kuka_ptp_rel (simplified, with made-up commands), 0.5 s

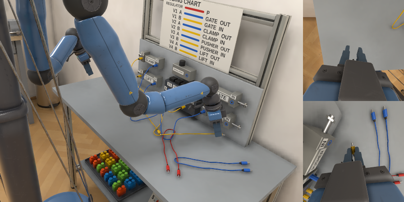R joints 13 18 81 -11 -82 32, 591 -374 81, 25 -24 -94, -71 -71 0, 12. L joints 38 -8 122 15 -100 -45, 386 380 128, 34 -7 -94, -19 -98 0, 25. Torso joints 763. Base. Camera -245 -858 702, 59 65 -48, 77 -64 8

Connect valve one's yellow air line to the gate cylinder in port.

R: PTP_REL {A1 4.61, A2 4.33, A3 12.55, A4 14.39, A5 -15.02, A6 -41.61}
R: GRIP(0.3)
L: PTP_REL {A1 0.03, A2 0.05, A3 -0.07, A4 0.01, A5 0.00, A6 -0.02}
